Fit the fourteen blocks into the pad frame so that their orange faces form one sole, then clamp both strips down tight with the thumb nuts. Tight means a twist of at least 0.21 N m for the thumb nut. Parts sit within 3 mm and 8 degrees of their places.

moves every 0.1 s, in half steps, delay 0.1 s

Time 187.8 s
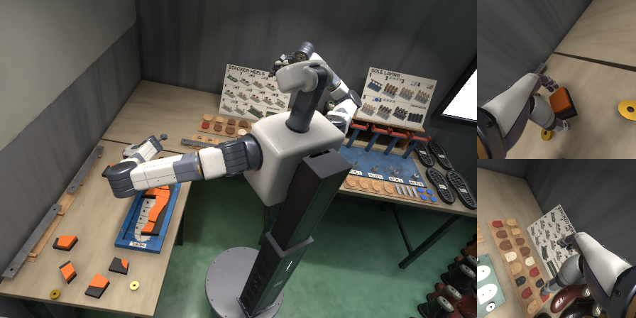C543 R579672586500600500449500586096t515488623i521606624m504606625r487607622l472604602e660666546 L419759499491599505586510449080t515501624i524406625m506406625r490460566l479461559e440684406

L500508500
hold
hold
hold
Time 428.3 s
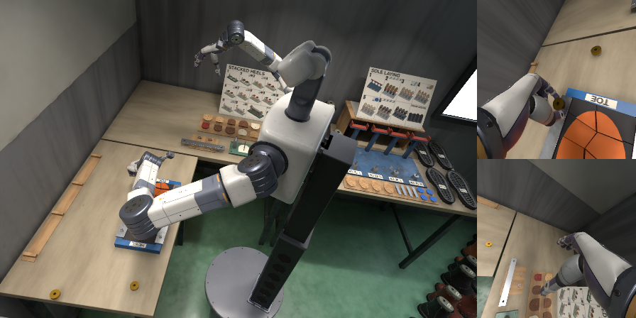C543 R491658560500600500410500543096t515488623i521606624m504606625r487607622l472604602e581652573 L435751468500600501567500426015t515475624i515434625m506455563r490457556l478458551e462679370

hold
L500500500
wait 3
L500502500
hold
L500502500
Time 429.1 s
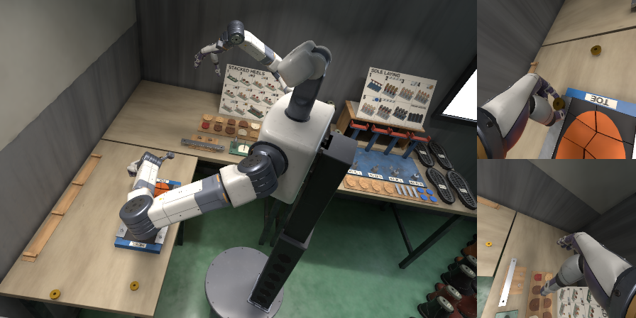C543 R491658560500600500410500543096t515488623i521606624m504606625r487607622l472604602e581652573 L435751468500600501567500426015t515475624i515434625m506455563r490457556l478458551e462679370

L500502500
hold
L500502500
L500502500
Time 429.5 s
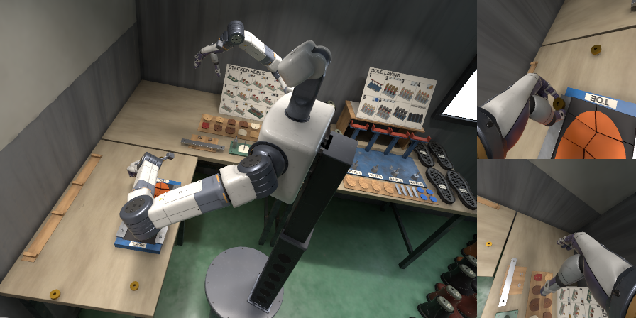C543 R491658560500600500410500543096t515488623i521606624m504606625r487607622l472604602e581652573 L435752468500600501567500426015t515475624i515434625m506455563r490457556l478458551e462679370

L502504499
hold
L500502500
L500502500
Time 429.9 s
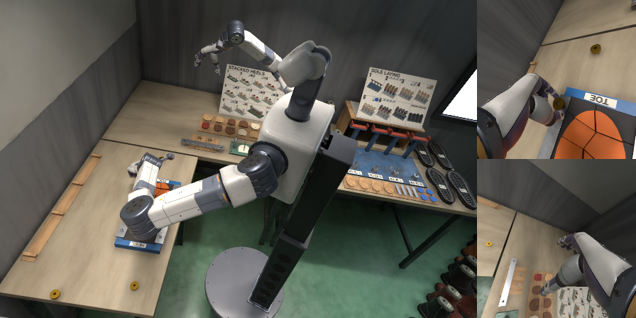C543 R491658560500600500410500543096t515488623i521606624m504606625r487607622l472604602e581652573 L435752468500600501567500426015t515475624i515434625m506455563r490457556l478458551e462680370

hold
L500502500
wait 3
Lt500501500i500499500m500500502r500501501l500500501
Lt500505500i500495500m500500503r500501502l500501502
Lr500501503
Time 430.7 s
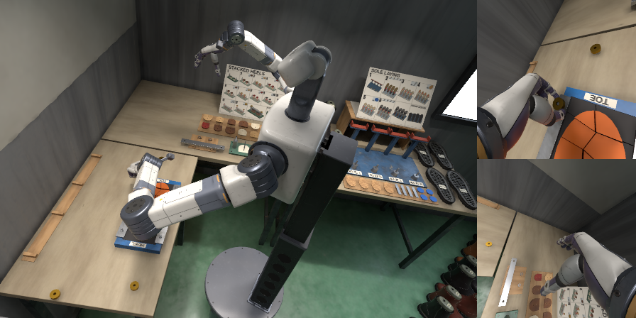C543 R491658560500600500410500543096t515488623i521606624m504606625r487607622l472604602e581652573 L435753468500600501567500426017t515476624i515433625m506455564r490458557l478458552e462680370

Lm500500502l501501502
Lm500500502r500500502l501500502
hold
Lt500497500i500503500m500500502r500500501
Lt501492499i501508499r500500501l500500501
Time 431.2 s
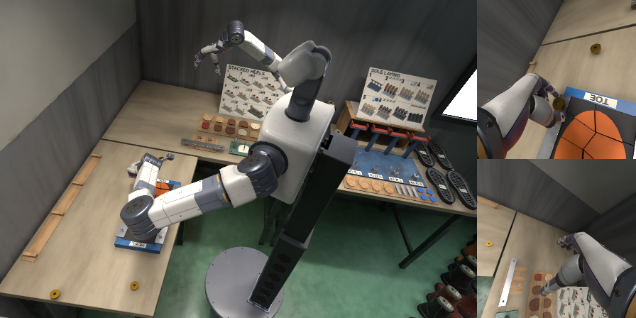C543 R491658560500600500410500543096t515488623i521606624m504606625r487607622l472604602e581652573 L435753468500600501567500426022t515479624i515429625m506455567r490458560l478459555e462680370

Lt501488498i501512498
Lt498488498i501512498
Li502511498
Lt497489498i503511497m500500501
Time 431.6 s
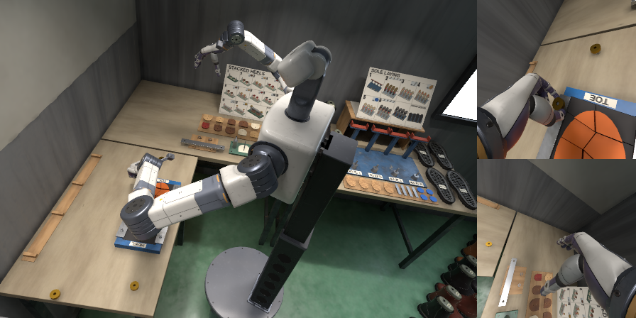C543 R491658560500600500410500543096t515488623i521606624m504606625r487607622l472604602e581652573 L435753468500600501567500426015t514474624i515435625m506455568r490458561l478459555e462680370

Lt496489498i504511497r500500501
Lt496488498i505511497
Lt495487498i505512497l500500501
Lt496486498i504513497
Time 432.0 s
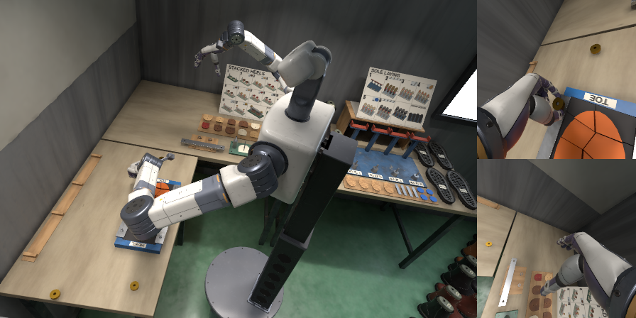C543 R491658560500600500410500543096t515488623i521606624m504606625r487607622l472604602e581652573 L435753468500600501567500426013t509474624i521436625m506455569r490458562l478459556e462680370

Lt497485498i502513497
Li500513497
Lt496496500i503503500
Lt496499500i504500500
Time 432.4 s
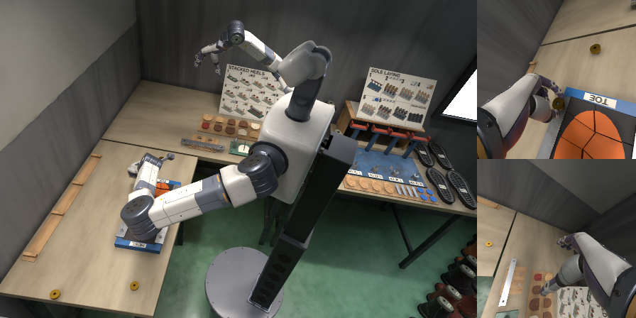C543 R491658560500600500410500543096t515488623i521606624m504606625r487607622l472604602e581652573 L435753468500600501567500426006t500469624i529441625m506455569r490458562l478459556e462680370

Lt495501500i505498500
Lt498503500i502496500
Lt504507500i495493500
Lt512509500i488492500
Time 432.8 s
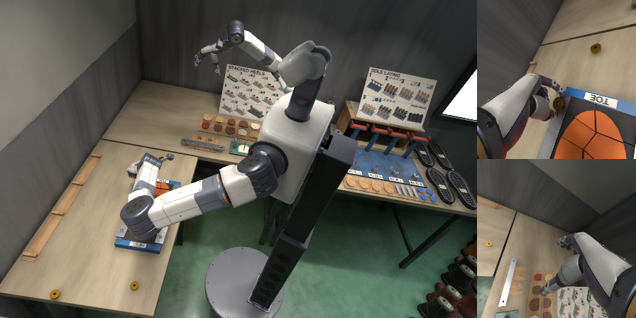C543 R491658560500600500410500543096t515488623i521606624m504606625r487607622l472604602e581652573 L435753468500600501567500426011t498472624i531436625m506455569r490458562l478459556e462680370

Lt516507500i485493500
Lt513503499i489498499
Lt507496499i495504499
Lt503490498i499510498
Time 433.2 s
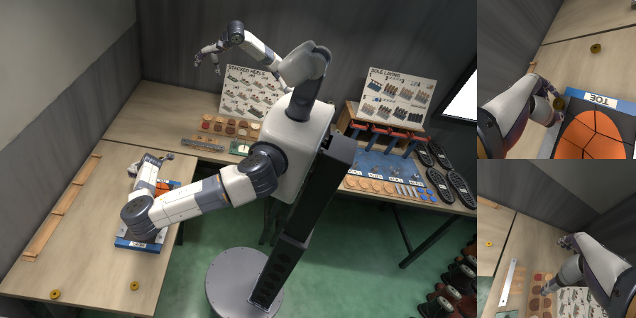C543 R491658560500600500410500543096t515488623i521606624m504606625r487607622l472604602e581652573 L435753468500600501567500426020t514478624i516431625m506455569r490458562l478459556e462680370

Lt501488498i500512498
Lt498490498i501511498
Li502510498
Lt496490498i504510497
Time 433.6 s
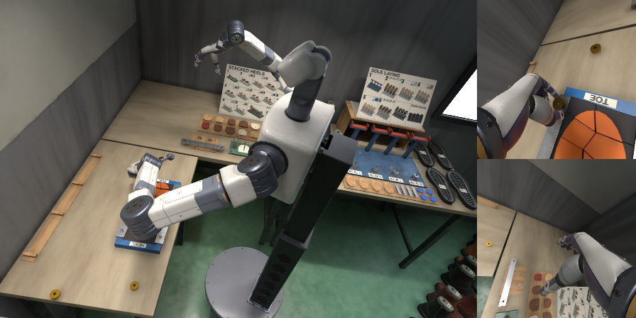C543 R491658560500600500410500543096t515488623i521606624m504606625r487607622l472604602e581652573 L435753468500600501567500426014t514474624i516435625m507455569r490458562l478459556e462680370

Lt496489498i505511497
Lt495488498i505511497
Lt496487498i504512497
Lt497486499i503512497
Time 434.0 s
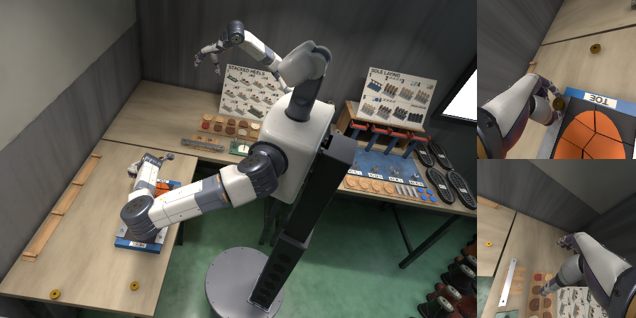C543 R491658560500600500410500543096t515488623i521606624m504606625r487607622l472604602e581652573 L435753468500600501567500426010t506472624i524437625m507455569r490458562l478459556e462680370

Lt499486499i502512497
Li500511497
Lt496499500i503500500
Lt495502500i504497500
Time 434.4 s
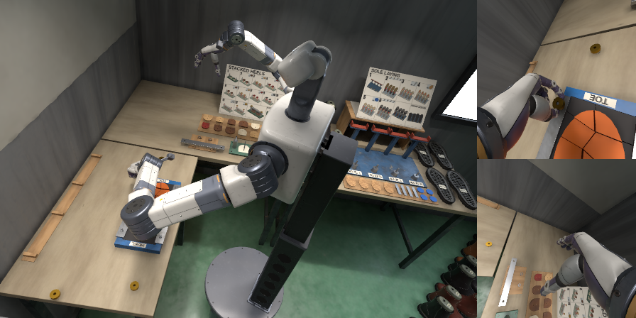C543 R491658560500600500410500543096t515488623i521606624m504606625r487607622l472604602e581652573 L435753468500600501567500426004t500467624i530441624m507455569r490458562l478459556e462680370

Lt496503500i504496500
L500502500t502506500i499494500
Lt509508500i491492500
Lt515509500i485493500
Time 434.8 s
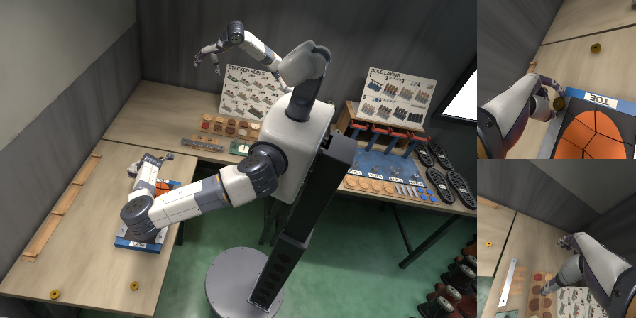C543 R491658560500600500410500543096t515488623i521606624m504606625r487607622l472604602e581652573 L435753468500600501567500426014t501473624i529434625m507455569r490458562l478459556e462680370

Lt514506500i486495501
Lt509499499i492502500
Lt504492499i498509499
Lt502488498i501513498
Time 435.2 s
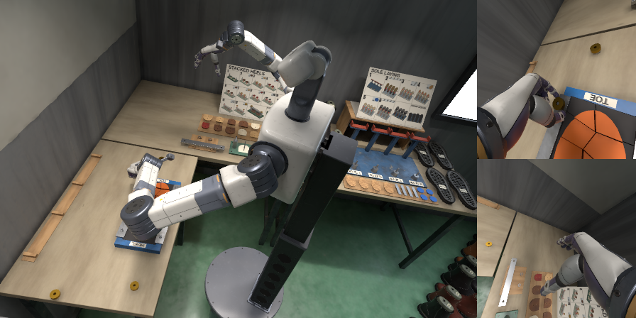C543 R491658560500600500410500543096t515488623i521606624m504606625r487607622l472604602e581652573 L435753468500600501567500426016t515475624i516433625m507455569r490458562l478459556e463680370

Lt499489498i502511497
Lt498491498
Lt497490498i503510497
Lt496490498i503510497
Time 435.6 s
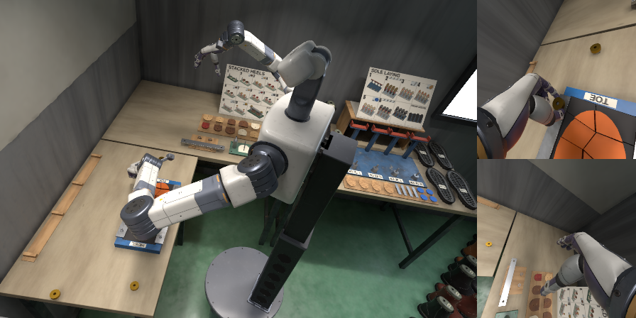C543 R491658560500600500410500543096t515488623i521606624m504606625r487607622l472604602e581652573 L435753468500600501567500426013t513473624i517435625m507455569r490458562l478459556e463680370

Lt496489498i505511497
Lt496488498i505511497
Lt496487498i504512497
Lt498487499i502512498
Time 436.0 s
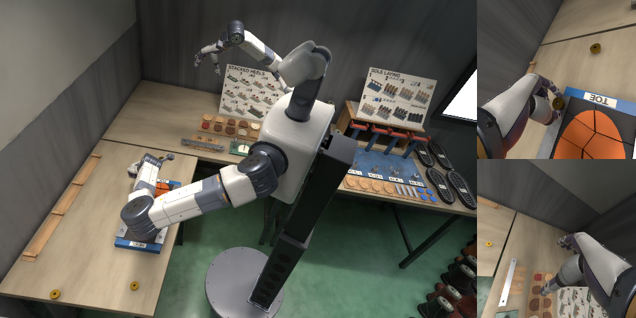C543 R491658560500600500410500543096t515488623i521606624m504606625r487607622l472604602e581652573 L435753468500600501567500426009t505470624i525438625m507455569r490458562l478459556e463680370

Lt499487499i500512497
Lt496498500i503502500
Lt495501500i504499500
Lt495502500i504497500
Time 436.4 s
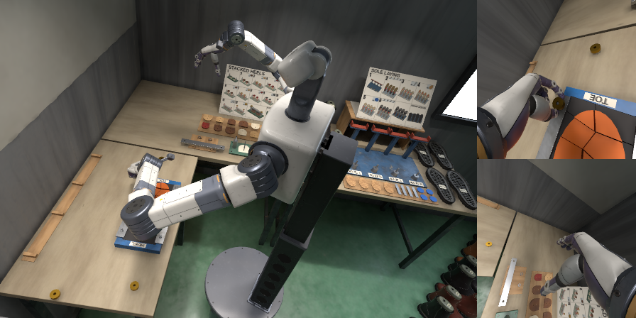C543 R491658560500600500410500543096t515488623i521606624m504606625r487607622l472604602e581652573 L435753468500600501567500426005t498468624i530441625m507455569r490458562l478459556e462680370

Lt499504500i501495500
Lt507507500i495492500
Lt514509500i488492500
Lt516507500i485494500
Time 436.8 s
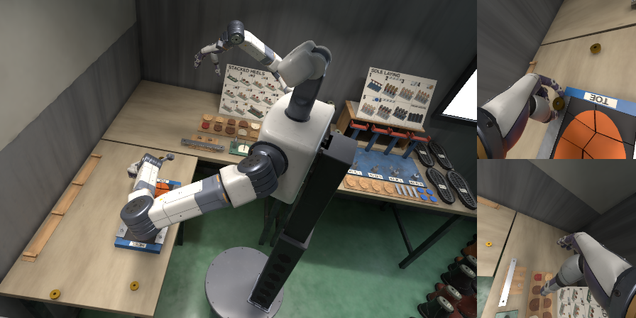C543 R491658560500600500410500543096t515488623i521606624m504606625r487607622l472604602e581652573 L435753468500600501567500426016t504475624i526432625m507455569r490458562l478459556e462680370

Lt511502500i489499500
Lt505495499i495506499
Lt502489498i499511498
Lt501488498i501512498
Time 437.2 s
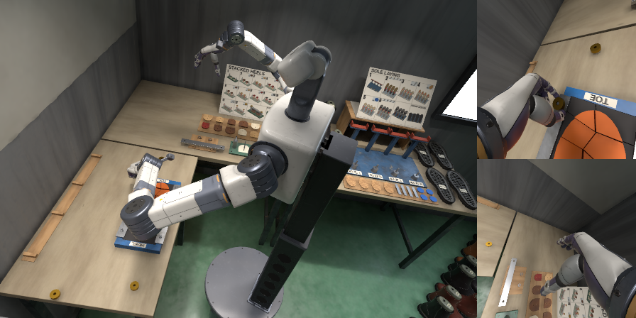C543 R491658560500600500410500543096t515488623i521606624m504606625r487607622l472604602e581652573 L435753468500600501567500426014t515474624i515434624m507455569r490458562l478459556e463680370

Lt498490498i502510498
Li503510498
Lt497490498i504510497
Lt496489498i505511497
